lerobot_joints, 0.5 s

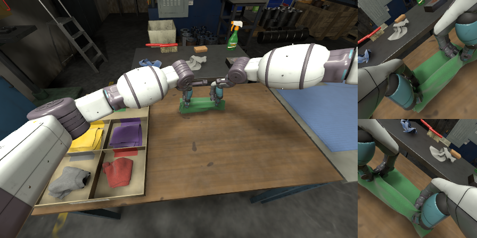R joints 121 52 -118 96 74 -45 43, 769 -284 856, -20 -1 -98, 96 17 -20, 8, tips 22 43 153, 30 72 154, 6 70 154. L joints 93 18 -78 88 48 -78 59, 765 -109 857, -21 1 -98, -96 17 20, 6, tips 25 -48 152, 30 -74 154, 6 -73 153. Torso joints 457. Base. Head -6 50. Camera 204 -7 1409, 63 -6 -77, -10 -100 0
{"right_j1.pos": 121.3, "right_j2.pos": 52.3, "right_j3.pos": -118.3, "right_j4.pos": 96.1, "right_j5.pos": 73.9, "right_j6.pos": -44.9, "right_j7.pos": 43.2, "right_grip.pos": 7, "right_thumb_x.pos": 21.7, "right_thumb_y.pos": 42.9, "right_thumb_z.pos": 153.1, "right_index_x.pos": 29.5, "right_index_y.pos": 72.4, "right_index_z.pos": 153.5, "right_middle_x.pos": 5.8, "right_middle_y.pos": 70.4, "right_middle_z.pos": 154.3, "left_j1.pos": 92.8, "left_j2.pos": 17.8, "left_j3.pos": -78.3, "left_j4.pos": 87.7, "left_j5.pos": 47.7, "left_j6.pos": -78.3, "left_j7.pos": 59.1, "left_grip.pos": 5, "left_thumb_x.pos": 24.8, "left_thumb_y.pos": -47.5, "left_thumb_z.pos": 151.6, "left_index_x.pos": 30.4, "left_index_y.pos": -73.7, "left_index_z.pos": 154.2, "left_middle_x.pos": 5.8, "left_middle_y.pos": -73.1, "left_middle_z.pos": 153.4, "t1.pos": 456.6, "forward.pos": 0.0, "left.pos": 0.0, "turn_left.pos": 0.0, "pan.pos": -5.7, "tilt.pos": 50.5}

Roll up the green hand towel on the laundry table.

{"right_j1.pos": 119.5, "right_j2.pos": 46.4, "right_j3.pos": -115.7, "right_j4.pos": 84.0, "right_j5.pos": 93.6, "right_j6.pos": -55.7, "right_j7.pos": 28.2, "right_grip.pos": 0, "right_thumb_x.pos": 24.7, "right_thumb_y.pos": 71.3, "right_thumb_z.pos": 141.9, "right_index_x.pos": 29.6, "right_index_y.pos": 58.1, "right_index_z.pos": 148.6, "right_middle_x.pos": 6.3, "right_middle_y.pos": 61.8, "right_middle_z.pos": 150.4, "left_j1.pos": 93.4, "left_j2.pos": 13.8, "left_j3.pos": -75.0, "left_j4.pos": 76.2, "left_j5.pos": 60.6, "left_j6.pos": -82.7, "left_j7.pos": 50.4, "left_grip.pos": 0, "left_thumb_x.pos": 24.8, "left_thumb_y.pos": -69.1, "left_thumb_z.pos": 143.1, "left_index_x.pos": 29.5, "left_index_y.pos": -56.6, "left_index_z.pos": 147.5, "left_middle_x.pos": 6.3, "left_middle_y.pos": -65.4, "left_middle_z.pos": 149.9, "t1.pos": 456.6, "forward.pos": 0.1, "left.pos": 0.0, "turn_left.pos": 0.0, "pan.pos": -5.7, "tilt.pos": 50.4}
